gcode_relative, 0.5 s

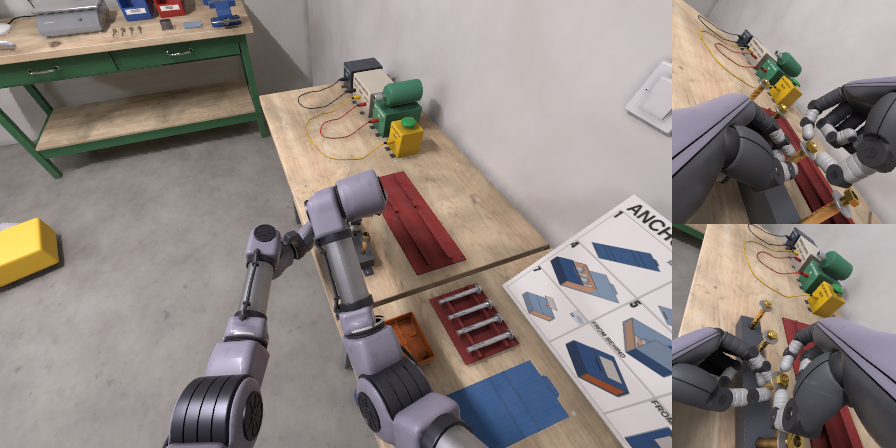R 655 -194 898, 0 0 -100, 87 -49 0, 11, tips 16 28 108, 23 65 109, 5 43 74, -11 40 66, -27 38 59. L 662 -182 871, -24 -96 -16, -97 25 0, 5, tips 15 -37 124, 21 -57 125, 5 -56 125, -12 -41 61, -27 -39 55. Base. Head -16 52. Camera 233 -20 1457, 60 -17 -78, -27 -96 0

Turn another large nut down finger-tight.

T1 G91 G1 X4.4 Y0.7 Z-0.5 A0.1 B0.1 C54.2 S10.8
T2 G91 G1 X0.0 Y0.0 Z0.0 A0.0 B0.0 C0.0 S0.0
